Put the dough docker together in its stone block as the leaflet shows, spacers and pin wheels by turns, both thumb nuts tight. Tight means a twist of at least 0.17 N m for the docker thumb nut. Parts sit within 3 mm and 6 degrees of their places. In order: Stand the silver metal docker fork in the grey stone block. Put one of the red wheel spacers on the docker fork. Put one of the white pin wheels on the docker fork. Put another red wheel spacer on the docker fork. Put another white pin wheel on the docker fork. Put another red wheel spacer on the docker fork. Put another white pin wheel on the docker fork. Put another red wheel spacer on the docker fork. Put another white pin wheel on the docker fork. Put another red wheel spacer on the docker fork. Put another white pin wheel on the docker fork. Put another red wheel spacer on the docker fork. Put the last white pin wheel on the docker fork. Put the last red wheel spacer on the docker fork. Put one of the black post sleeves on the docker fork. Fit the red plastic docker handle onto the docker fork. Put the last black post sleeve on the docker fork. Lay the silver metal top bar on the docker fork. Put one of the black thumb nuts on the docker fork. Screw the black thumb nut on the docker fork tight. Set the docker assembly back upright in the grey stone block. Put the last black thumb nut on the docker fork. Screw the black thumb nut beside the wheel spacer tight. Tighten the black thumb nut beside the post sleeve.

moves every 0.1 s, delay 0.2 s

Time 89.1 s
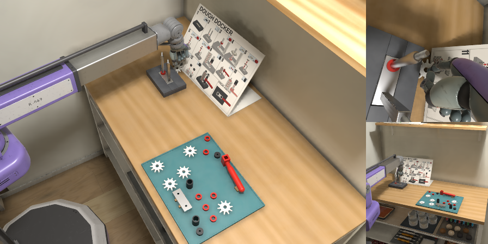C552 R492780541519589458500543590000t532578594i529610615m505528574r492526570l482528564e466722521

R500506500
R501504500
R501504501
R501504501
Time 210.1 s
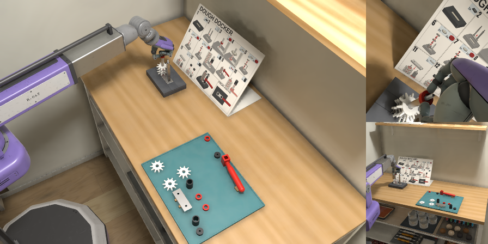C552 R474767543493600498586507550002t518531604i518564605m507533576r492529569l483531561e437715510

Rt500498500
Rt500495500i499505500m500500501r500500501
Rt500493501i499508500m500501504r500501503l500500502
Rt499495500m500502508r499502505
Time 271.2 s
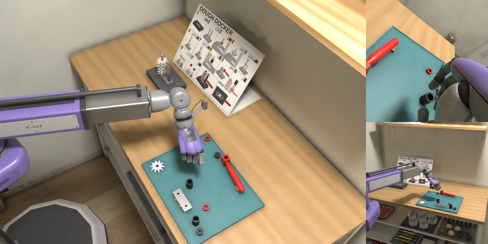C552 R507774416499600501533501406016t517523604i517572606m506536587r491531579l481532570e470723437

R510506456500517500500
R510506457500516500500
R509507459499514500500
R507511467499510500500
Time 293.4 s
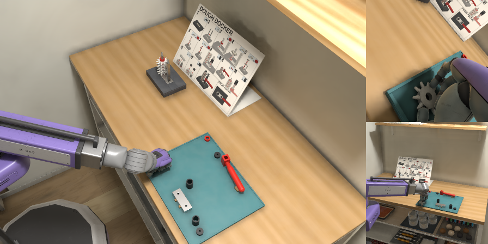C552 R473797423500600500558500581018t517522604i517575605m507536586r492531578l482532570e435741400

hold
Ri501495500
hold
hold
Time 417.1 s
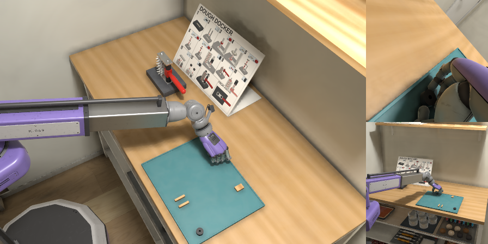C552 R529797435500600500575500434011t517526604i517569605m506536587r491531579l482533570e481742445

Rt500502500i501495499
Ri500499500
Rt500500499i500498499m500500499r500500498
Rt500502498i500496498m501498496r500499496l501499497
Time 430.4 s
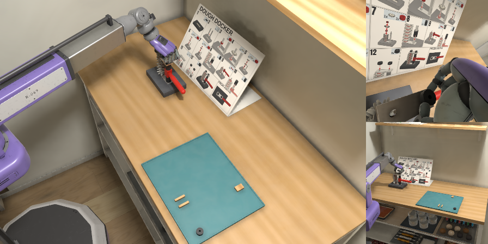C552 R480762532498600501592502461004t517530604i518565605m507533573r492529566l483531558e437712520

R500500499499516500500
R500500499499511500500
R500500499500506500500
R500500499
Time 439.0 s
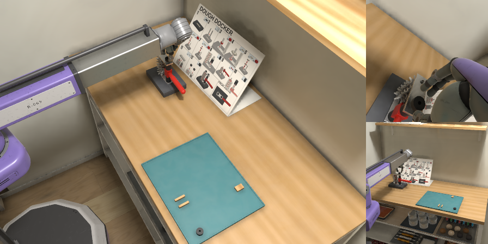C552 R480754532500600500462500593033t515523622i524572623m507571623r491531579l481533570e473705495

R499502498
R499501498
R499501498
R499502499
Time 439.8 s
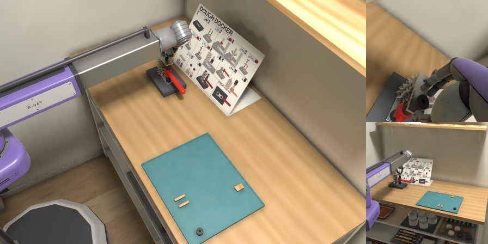C552 R480756532500600500462500593033t515523622i524572623m507571623r491531579l482533570e473707494

hold
Rt500503500i500497500m500497500
Rt500505500i500495500m500495500
Ri500495500
Rt500504500i500495500m500495500
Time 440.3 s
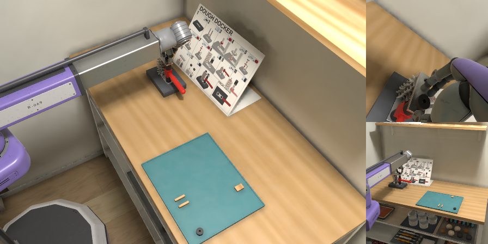C552 R480757532500600500462500593030t515525622i524570623m507570623r491531579l482533570e472708494

Rt500504500i500495500m500495500
Ri500495499m500495500
Rt500501500i500495499m499500500
Rt500502499i500499500m500498499r500500499
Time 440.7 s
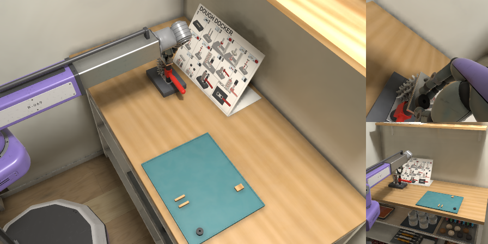C552 R480757532500600500462500593020t515529622i524564623m507565623r491531579l482533570e472708494

Rt501507498i499498500m500496498r500500497l501499499
Rt501509497i499497499m500494498r500499496l501499496
Ri499496499r500499496l502499496
Ri500495499r500499496l502500496
Rr500499496l502500496
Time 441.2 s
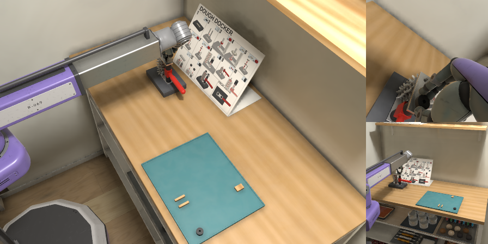C552 R480757532500600500462500593018t515530622i523563623m507564623r491531577l482532569e472708494

Rr500499496l501499496
Rr500499496l501499496
R500499499500501500500i499496499r500499496l500499496
R500499499500507500500r500499496
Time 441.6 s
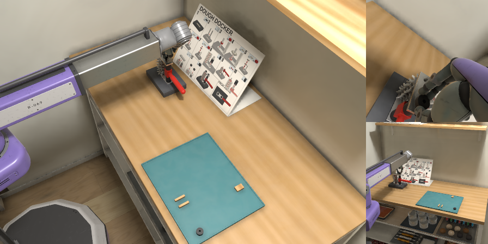C552 R480757532500600500462500593018t515531621i524563623m506564623r492530572l483531563e472708494

R499500499500515500500r500499496l500500498
R499500498500526500500r500500496
R499499498500535499500
R500499499500539499500t501509498i499495499m500494498r500500497l501501499
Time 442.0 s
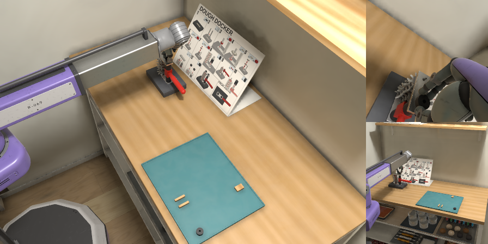C552 R480757532500600500472500596018t515531621i524563623m506564623r492528568l483530559e470708493

R499499499500540499500t501510497m500493498r500500497
R500499498500540499500t502511497i499494499
R499500498500541499500r500500497
R500500499500540499500
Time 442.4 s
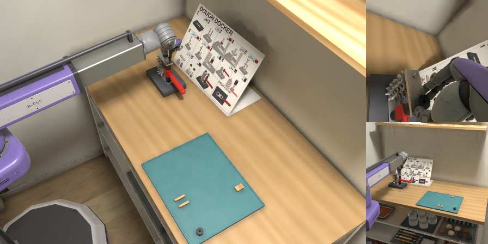C552 R480757532500600499522501597018t515531621i524562623m507564623r492528566l484531557e457708491

R499500500500540499500m499493497
R500500499500540499500
R499500499500540499500
R499500499499540500500
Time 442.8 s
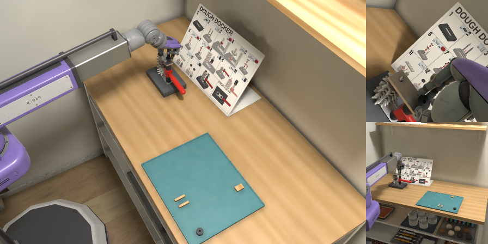C552 R480757532499600500571501570017t515531622i524562623m507564623r492528565l484531556e443708494

R500500499499540500500
R500500498499540500500
R500500499499541499500
R500500499499541499500
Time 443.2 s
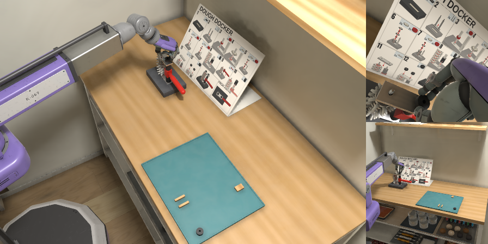C552 R480757532499600500597501522017t515530622i524562623m506563623r492528565l484531556e436708505

R500500499499541500500
R500500499499540500500
R500500498499540500500
R500500499499540501500
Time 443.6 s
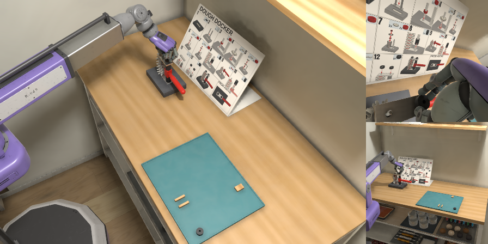C552 R480757532500600501594501466017t515530622i524562623m506563623r492528565l484531556e436708519

R500499499499540501500
R500499499499541501500
R499499499499539501500
R500499499499533501500
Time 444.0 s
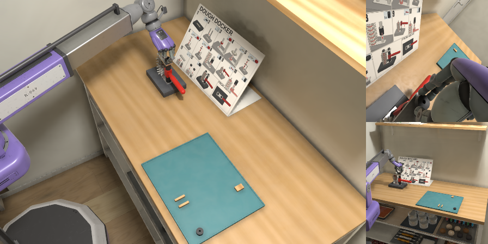C552 R480757532500600501562501422017t515530622i524562623m506563623r492528565l484531556e443708532

R500500499499524501500
R500499498500513501500
R499499498500505500500t501510497i499496499m500496499
Rt501509497
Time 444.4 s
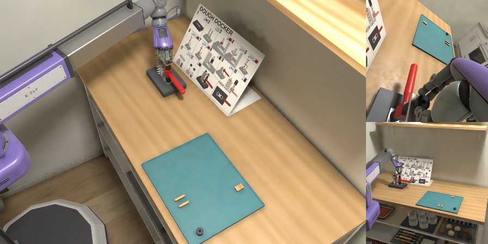C552 R480757532500600500521500402017t515530622i524562623m506563623r492528565l484531556e454708540

Ri499497499r500501498l500500501
hold
Rt501504499i499498500m500498499r500500499
Rt500500501i500499500m500500499r500499500l501500500
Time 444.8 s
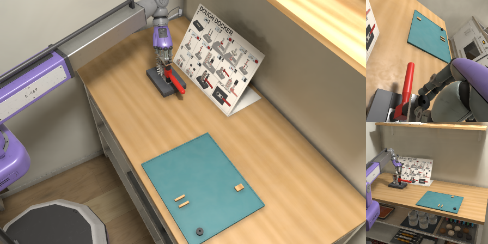C552 R480757532500600500517500401018t515530622i524562623m506563623r492528564l483531556e454708540

Rt500499500i501500500m500501500
Ri500501500
Rt500499499m500501500
Ri500502500m500502500
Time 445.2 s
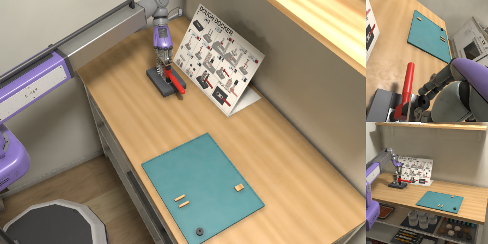C552 R480757532500600500517500401020t514528622i524563623m506565623r492528565l484531556e455708540

R500499499t500495500i500505500m500505500r500500501l500500501
Rt500494500i500508500m500506500r499501505l499500505
Rt501496500
Rt501499500r499502509l499500509
Ri500501500r500502507l500500505
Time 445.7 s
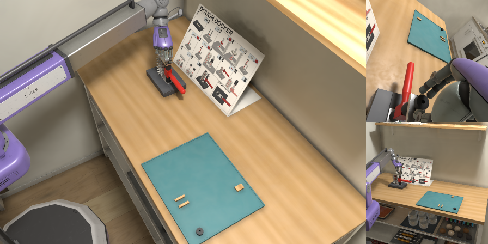C552 R480757532500600500517500401029t514524622i524568623m506569623r492528566l483531557e455708540

Rr500502506l500501508
Rr500501504l500501506
Rl500501505
hold
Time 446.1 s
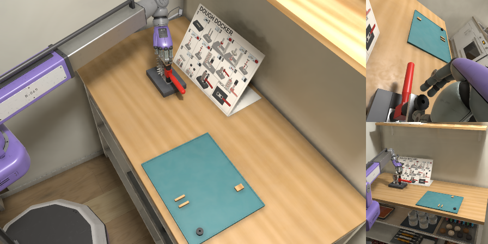C552 R480757532500600500517500401033t515523622i524572623m506571623r492531575l482531566e455708540

R500499499500499500500
R500500499500493500500
R501500499500484500500
R500500499501468500500
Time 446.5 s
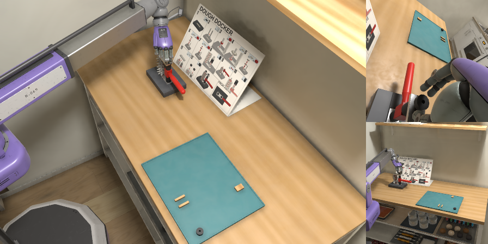C552 R481757532500600500518500402033t515523622i524572623m506571623r492531579l482532570e455708540

R500500499501454500500
R499499499500447500500
R499498499500445500500
R499498499500445499500
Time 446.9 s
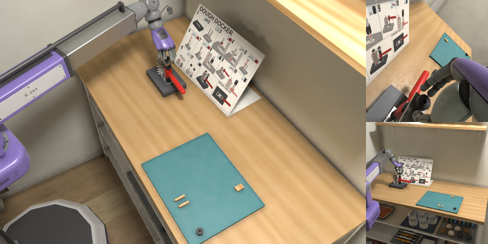C552 R481758532499600500562501422033t515523622i524572623m506571623r492531579l482532570e446708534

R499499498501445499500
R499499498501445499500
R499499498501445500500
R499499498502446500500
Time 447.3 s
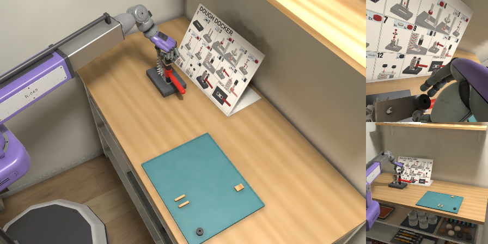C552 R481758532499600499599501487033t515523622i524572623m506571623r492531579l482532570e436708517

R500499498502445500500
R501498498502445500500
R501498498502445500500
R500498498502445500500
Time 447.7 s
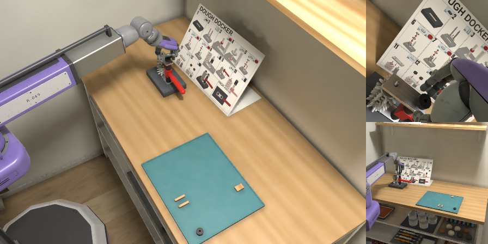C552 R480758532500600498580502560033t515523622i524572623m506571623r492531579l482532570e439709499

R500498499501445501500
R500498499501444501500
R501499499501446501500
R500499498501456502500
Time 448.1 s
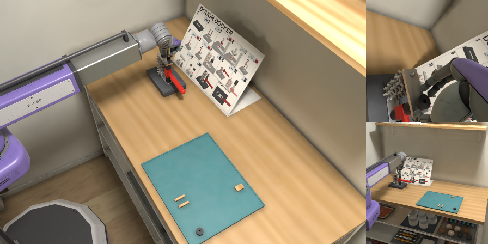C552 R480757532501600498516502599033t515523622i524572623m506571623r492531579l482532570e455708491

R500499498501467502500
R500499499501481501500
hold
hold
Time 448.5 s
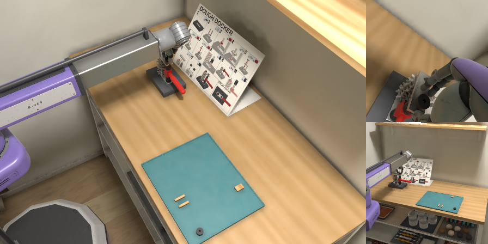C552 R480758532501600500461500592033t515523622i524572623m506571623r492531579l482532570e472708494

hold
Rt500503500i500496500m500496500
Rt500504500i500494500m500495500
Ri500494500m500495500
Rt500503501i500494500m500495500
